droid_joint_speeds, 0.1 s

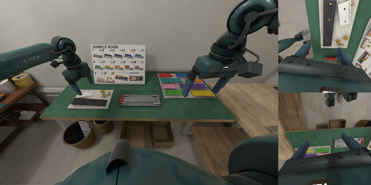R joints -10 126 28 127 -53 80 -134, 318 -268 1139, 0 0 -100, 0 100 0, 110. L joints 95 38 -90 81 -86 93 -70, 537 213 1041, 0 -1 -100, 92 -39 0, 86. Torso joints 430. Base. Camera 111 -13 1363, 72 -11 -68, -16 -99 0

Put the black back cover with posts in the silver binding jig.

[0.00, 0.00, 0.00, 0.00, 0.00, 0.00, 0.00, 0.00, -0.04, 0.07, -0.01, -0.19, -0.04, -0.03, 0.12, 0.22, 0.000, 0.000, 0.000, 0.00]
